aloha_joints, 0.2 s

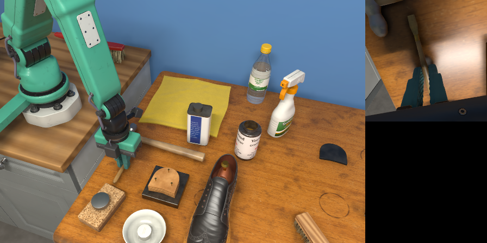R joints 18 31 138 11 -108, 281 -93 819, 0 0 -100, 100 -1 0, 10. Camera 604 -533 1498, -23 67 -70, 95 32 0
[0.319, 0.542, 2.403, 0.196, -1.884, 0.09]

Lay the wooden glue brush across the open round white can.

[0.319, 0.506, 2.409, 0.226, -1.884, 0.07]
